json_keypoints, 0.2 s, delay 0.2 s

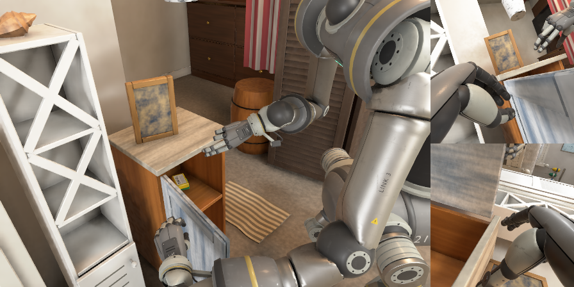R 599 -77 653, 70 -49 -52, 60 80 5, 81, tips 12 -11 103, 20 88 105, 5 90 105, -8 34 56, -18 33 50. L 686 167 571, -11 -80 -59, -38 59 -71, 12, tips 13 -27 104, 17 -52 105, 3 -52 105, -10 -52 102, -23 -54 92. Camera 609 661 1115, -1 -85 -53, -100 2 -2
{"right": {"points": [515.0, -18.4, 715.9, 568.4, -117.3, 650.3, 628.8, -37.1, 655.7], "thumb": [12.2, -10.6, 103.2], "index": [20.1, 88.1, 104.7], "middle": [5.1, 89.6, 105.0], "ring": [-8.3, 33.6, 55.6], "little": [-18.3, 33.2, 50.2]}, "left": {"points": [698.6, 262.7, 642.6, 679.5, 176.3, 560.0, 691.6, 157.8, 582.6], "thumb": [12.7, -27.4, 104.2], "index": [17.4, -51.8, 105.4], "middle": [3.4, -51.6, 105.3], "ring": [-10.5, -51.8, 102.3], "little": [-23.3, -53.7, 91.8]}}

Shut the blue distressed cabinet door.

{"right": {"points": [514.8, -18.5, 716.1, 568.2, -117.4, 650.6, 628.6, -37.1, 655.9], "thumb": [12.3, -10.9, 103.4], "index": [21.0, 89.9, 104.4], "middle": [5.0, 89.8, 104.9], "ring": [-8.4, 33.7, 55.1], "little": [-18.2, 33.2, 50.3]}, "left": {"points": [699.8, 261.9, 630.9, 679.8, 174.9, 549.1, 691.6, 156.5, 571.8], "thumb": [12.8, -27.2, 104.3], "index": [17.4, -52.0, 105.5], "middle": [3.4, -51.3, 105.5], "little": [-23.2, -53.6, 91.8]}}
